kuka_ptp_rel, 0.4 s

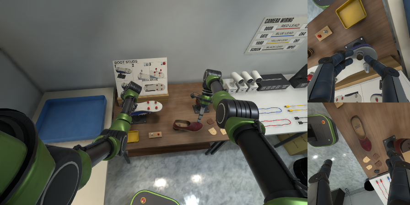R joints -9 61 14 6 -115 10, 673 -116 1065, 0 0 -100, 100 0 0, 126, tips 0 -75 146, 12 74 147, -12 74 147. L joints 8 26 64 -35 -78 -106, 628 351 969, -2 -6 -100, 20 98 -6, 25, tips 0 22 146, 12 -21 147, -12 -21 147. Torso joints 820. Base. Camera 108 22 1817, 58 17 -80, 28 -96 0

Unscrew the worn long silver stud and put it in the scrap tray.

R: PTP_REL {A1 0.01, A2 0.18, A3 -0.40, A4 -0.01, A5 0.22, A6 -0.04}
L: PTP_REL {A1 3.74, A2 -4.51, A3 5.94, A4 21.06, A5 15.71, A6 -42.71}
L: GRIP(25.1)
